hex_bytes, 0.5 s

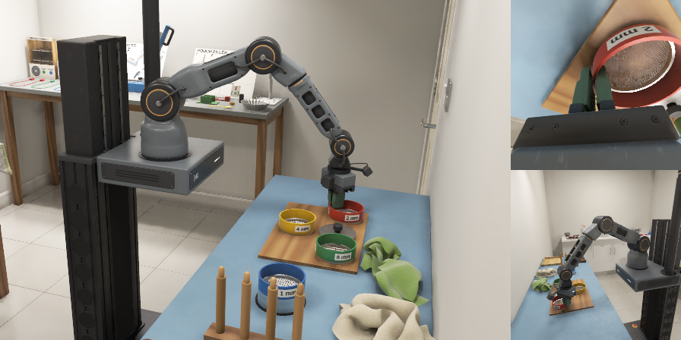R 267 616 1477, 0 100 0, 54 0 -84, 6. Base. Camera 656, 1 33 94, 100 -4 0

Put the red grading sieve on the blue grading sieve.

74688165A800800800FF9800800800
